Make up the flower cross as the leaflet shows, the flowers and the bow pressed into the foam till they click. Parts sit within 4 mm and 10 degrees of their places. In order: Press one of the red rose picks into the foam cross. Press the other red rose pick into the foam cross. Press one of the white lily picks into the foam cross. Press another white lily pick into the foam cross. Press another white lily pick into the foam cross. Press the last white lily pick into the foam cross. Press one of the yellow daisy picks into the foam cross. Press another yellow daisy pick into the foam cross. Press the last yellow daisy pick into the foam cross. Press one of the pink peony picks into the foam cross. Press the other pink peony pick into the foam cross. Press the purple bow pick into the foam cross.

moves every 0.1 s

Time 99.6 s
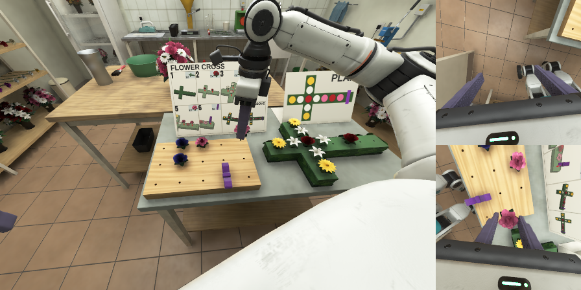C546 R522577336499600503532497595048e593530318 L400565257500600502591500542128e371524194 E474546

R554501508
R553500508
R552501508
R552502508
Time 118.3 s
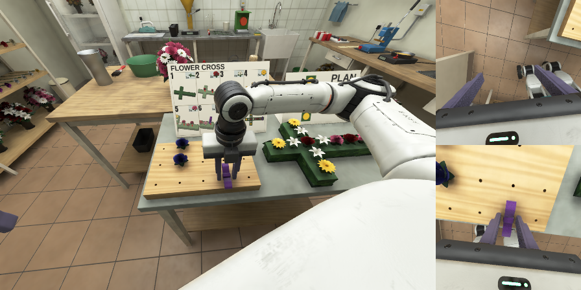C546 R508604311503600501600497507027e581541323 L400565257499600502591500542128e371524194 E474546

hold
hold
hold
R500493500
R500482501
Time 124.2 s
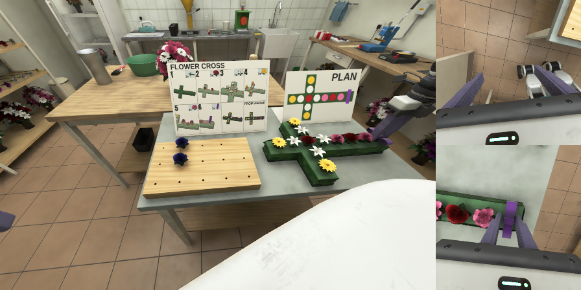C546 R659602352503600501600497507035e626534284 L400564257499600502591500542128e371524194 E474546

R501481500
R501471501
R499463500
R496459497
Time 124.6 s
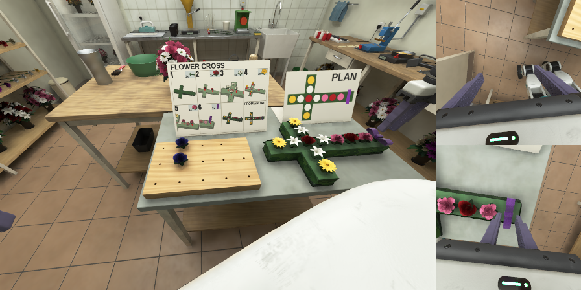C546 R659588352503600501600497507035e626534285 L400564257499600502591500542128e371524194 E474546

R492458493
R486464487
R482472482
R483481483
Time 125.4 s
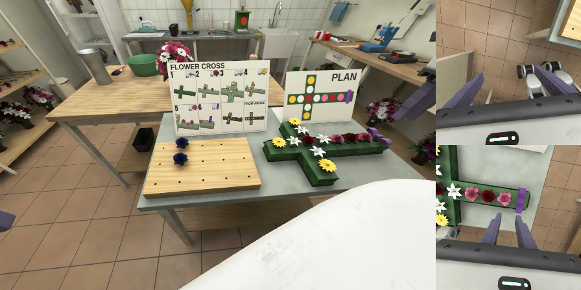C546 R650571344503600501600497507035e629532277 L400564257499600502591500542128e371524194 E474546

hold
hold
hold
hold
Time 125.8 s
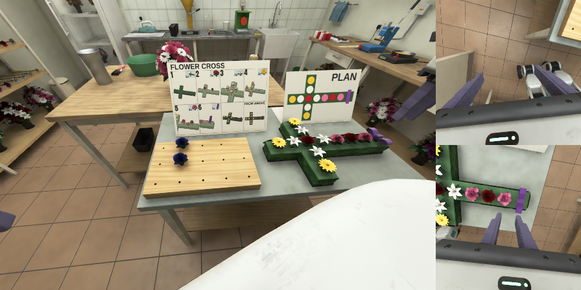C546 R650571344503600501600497507035e629532277 L400564257499600502591500542128e371524194 E474546

hold
hold
hold
hold
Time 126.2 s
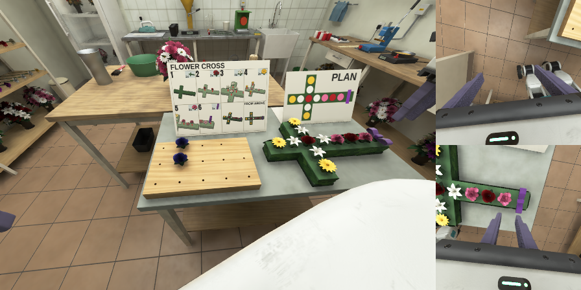C546 R650571344503600501600497507035e629532277 L400564257499600502591500542128e371524194 E474546

done
